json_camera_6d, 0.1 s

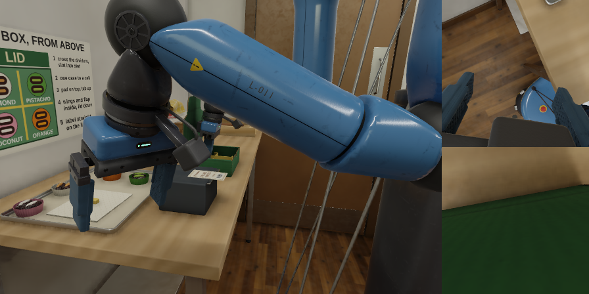R -48 30 953, -16 95 27, 19 -23 95, 1. L -128 75 369, -27 84 47, 72 -15 68, 94. Base. Camera 1100, 3 -97 -24
{"right": {"position": [-0.048, 0.030, 0.953], "rotation": [-0.967, -0.208, 0.146, 0.194, -0.234, 0.953], "gripper": 0.001}, "left": {"position": [-0.128, 0.075, 0.369], "rotation": [-0.643, -0.517, 0.565, 0.719, -0.151, 0.679], "gripper": 0.094}, "base": [0.000, 0.000, 0.000]}

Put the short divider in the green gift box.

{"right": {"position": [-0.048, 0.034, 0.954], "rotation": [-0.967, -0.208, 0.146, 0.194, -0.234, 0.953], "gripper": 0.000}, "left": {"position": [-0.128, 0.075, 0.369], "rotation": [-0.643, -0.518, 0.565, 0.719, -0.151, 0.679], "gripper": 0.094}, "base": [0.000, 0.000, 0.000]}
